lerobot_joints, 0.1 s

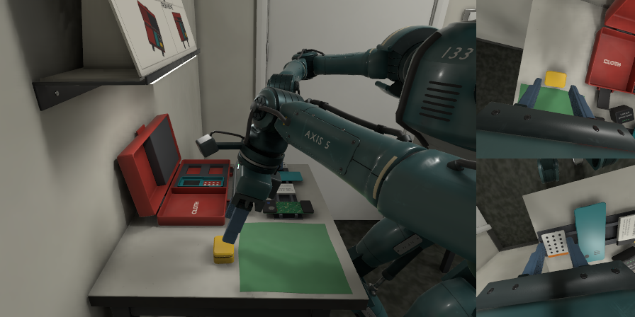R joints 82 46 -91 119 -98 87 -108, 386 -160 26, 0 0 -100, 0 100 0, 43. L joints 80 46 -81 109 67 -84 -118, 503 184 69, 34 0 -94, 0 -100 0, 54. Torso joints 307. Base. Camera 479 592 378, 2 -91 -42, -100 -2 -1
{"right_j1.pos": 82.3, "right_j2.pos": 46.3, "right_j3.pos": -90.6, "right_j4.pos": 118.5, "right_j5.pos": -97.7, "right_j6.pos": 87.1, "right_j7.pos": -107.6, "right_grip.pos": 39, "left_j1.pos": 80.1, "left_j2.pos": 46.4, "left_j3.pos": -81.0, "left_j4.pos": 109.4, "left_j5.pos": 66.7, "left_j6.pos": -84.4, "left_j7.pos": -117.6, "left_grip.pos": 49, "t1.pos": 307.4, "forward.pos": 0.0, "left.pos": 0.0, "turn_left.pos": 0.0}

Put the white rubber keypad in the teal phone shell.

{"right_j1.pos": 82.3, "right_j2.pos": 46.4, "right_j3.pos": -90.6, "right_j4.pos": 118.6, "right_j5.pos": -97.7, "right_j6.pos": 87.1, "right_j7.pos": -107.5, "right_grip.pos": 35, "left_j1.pos": 80.1, "left_j2.pos": 46.4, "left_j3.pos": -81.0, "left_j4.pos": 109.4, "left_j5.pos": 66.7, "left_j6.pos": -84.4, "left_j7.pos": -117.6, "left_grip.pos": 49, "t1.pos": 307.4, "forward.pos": 0.0, "left.pos": 0.0, "turn_left.pos": 0.0}
